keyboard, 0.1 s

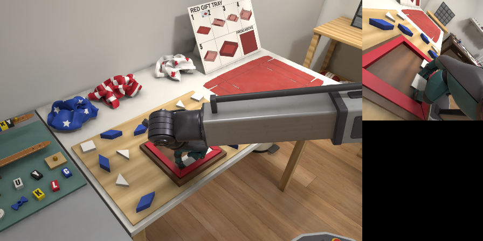R 51 659 609, 1 100 1, 75 -1 66, 38, tips 15 19 122, 24 71 123, 6 71 124, -8 29 64, -17 31 56. Base. Camera 1492, 3 64 77, 100 -4 0

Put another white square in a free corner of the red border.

> r1 k1 j2 index 0 1 0 middle 0 1 0 ring 0 0 1
